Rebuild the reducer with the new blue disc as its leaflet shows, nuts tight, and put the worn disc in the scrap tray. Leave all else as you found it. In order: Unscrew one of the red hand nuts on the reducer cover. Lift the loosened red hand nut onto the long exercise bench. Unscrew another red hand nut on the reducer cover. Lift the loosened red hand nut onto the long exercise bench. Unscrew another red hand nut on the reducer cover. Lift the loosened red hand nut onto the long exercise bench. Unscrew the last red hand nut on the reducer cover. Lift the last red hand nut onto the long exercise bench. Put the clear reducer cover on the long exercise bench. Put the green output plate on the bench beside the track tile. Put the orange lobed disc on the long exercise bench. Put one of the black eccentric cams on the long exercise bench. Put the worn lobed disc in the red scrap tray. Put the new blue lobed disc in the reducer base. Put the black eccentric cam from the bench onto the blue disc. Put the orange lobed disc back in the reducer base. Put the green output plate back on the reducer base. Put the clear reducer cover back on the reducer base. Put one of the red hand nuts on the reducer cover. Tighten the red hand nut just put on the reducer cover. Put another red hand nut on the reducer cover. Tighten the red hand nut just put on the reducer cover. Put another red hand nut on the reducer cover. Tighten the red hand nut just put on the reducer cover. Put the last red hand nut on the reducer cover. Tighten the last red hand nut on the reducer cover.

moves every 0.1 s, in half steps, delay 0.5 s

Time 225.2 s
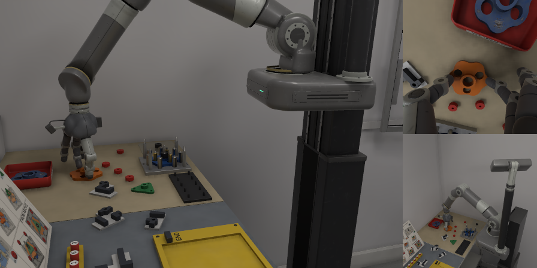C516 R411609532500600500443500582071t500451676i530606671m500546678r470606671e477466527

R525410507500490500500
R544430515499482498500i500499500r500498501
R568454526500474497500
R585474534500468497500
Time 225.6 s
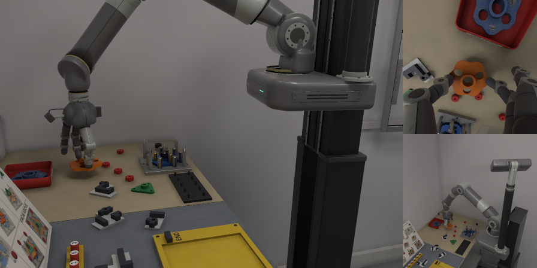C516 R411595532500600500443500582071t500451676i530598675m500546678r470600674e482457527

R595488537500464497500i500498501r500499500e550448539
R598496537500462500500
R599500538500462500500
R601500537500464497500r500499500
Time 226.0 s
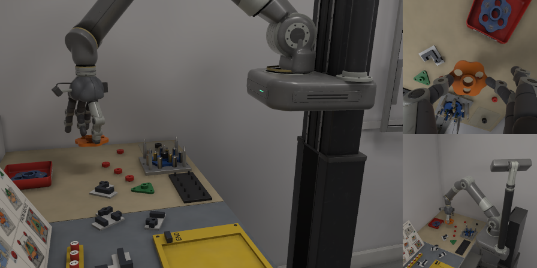C516 R421580535499600500433500574071t500451676i530597676m500546678r470597676e493442530

R601498537500464497500
R598500537500464497500
R588506535500466497500
R573516527499472498500
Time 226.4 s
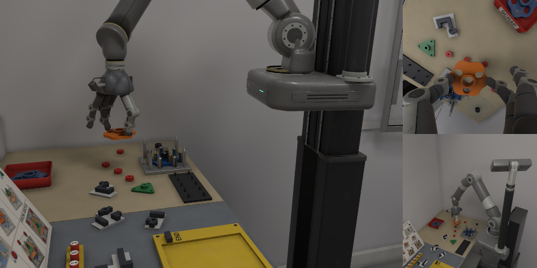C516 R442578544499600500414499552071t500451676i530595676m500546678r470596676e504431539

R548538519499482498500
R528556510500492497500
R511564504
R503556500502498499500
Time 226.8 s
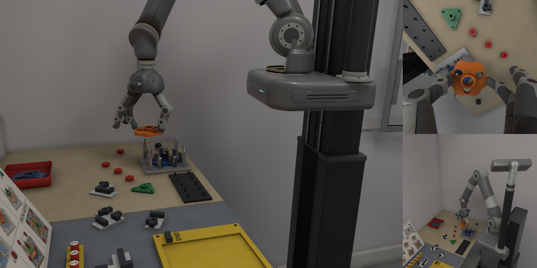C516 R463579551499600500403499526072t500451676i530595676m500546678r470595676e514425545

R500532500
hold
hold
hold
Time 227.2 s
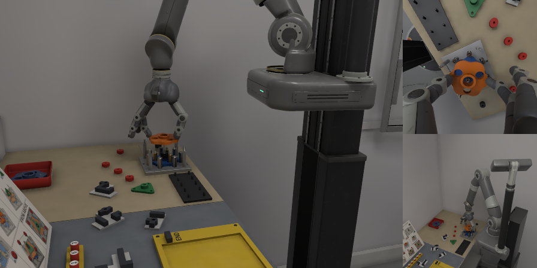C516 R471590554501600500402501517073t500450676i530595676m500546678r470595676e508429549

R500500500
R500502497
R499502496498502501500
R500504497
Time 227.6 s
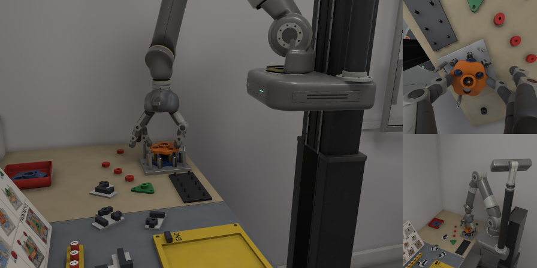C516 R471594554501600500401501517073t500450676i530595676m500546678r470595676e505432549

R500508500
R500512500
R500512500
R500508500
R500504500
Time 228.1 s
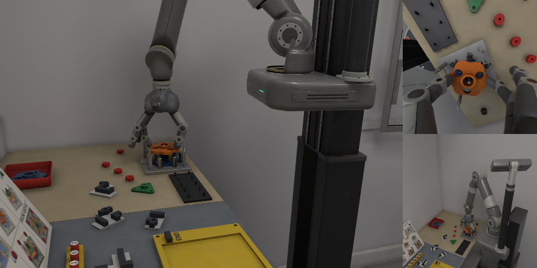C516 R471594554500600500402500518073t500450676i530595676m500546678r470595676e504432549

R500498500
hold
hold
hold
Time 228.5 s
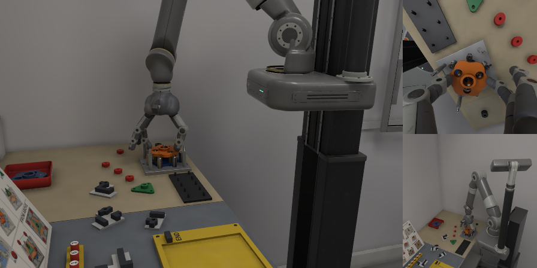C516 R471597554500600500402500518073t500450676i530595676m500546678r470595676e503434550

R500500500
hold
hold
R500500500503498500500
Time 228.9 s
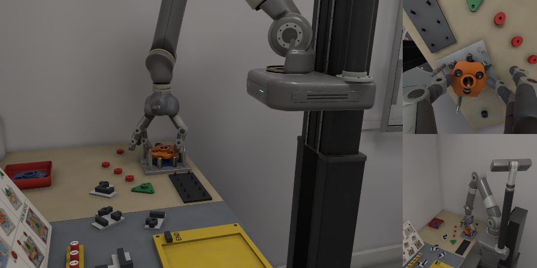C516 R471597554500600500402500518073t500450676i530595676m500546678r470595676e503434550

hold
R502500499500498500500
R503500500500498500500
R501502502
R500504500
R500506500
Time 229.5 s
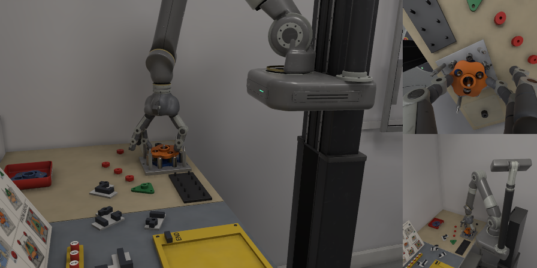C516 R471597554500600500401500517073t500450676i530595676m500546678r470595676e502434549

R498508501
R500508500
R500508500
R500510500
